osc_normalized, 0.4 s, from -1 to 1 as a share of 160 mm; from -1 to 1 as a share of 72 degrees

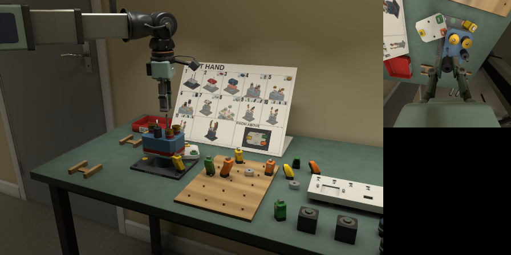R 597 -339 189, 1 0 -100, -96 -28 0, 22. Base. Camera -176 -850 456, 82 45 -35, 47 -88 -2

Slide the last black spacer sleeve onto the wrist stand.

[-0.005, -0.010, -0.060, 0.000, 0.000, 0.000, 1.00, 0.000, 0.000, 0.000]
